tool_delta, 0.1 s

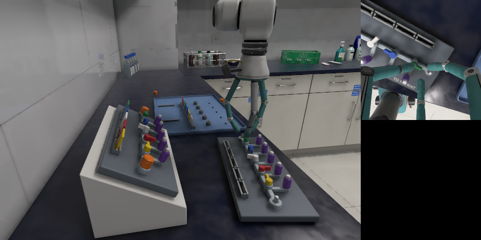R 175 263 556, -1 100 -2, 5 2 100, 28, tips 0 -21 200, 18 10 199, -18 10 199. Base. Camera 326, -1 38 92, 100 2 0

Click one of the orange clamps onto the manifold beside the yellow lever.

R503577489500500525503t500499500i501501500m499501500 B500500500
